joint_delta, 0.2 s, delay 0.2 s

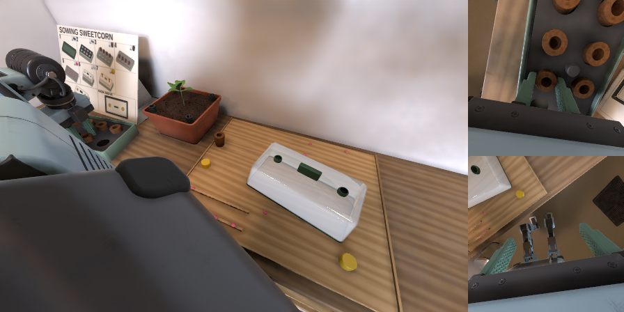R joints 137 32 -59 120 -56 115 -81, 339 -137 271, 0 0 -100, 0 -100 0, 110. L joints -48 49 90 111 -102 101 -82, 142 683 53, -7 12 -99, 86 51 0, 35. Torso joints 330. Base. Head 46 48. Camera 194 56 410, 47 48 -74, 72 -70 0

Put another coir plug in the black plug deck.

L500500500499501501499515 B500500500
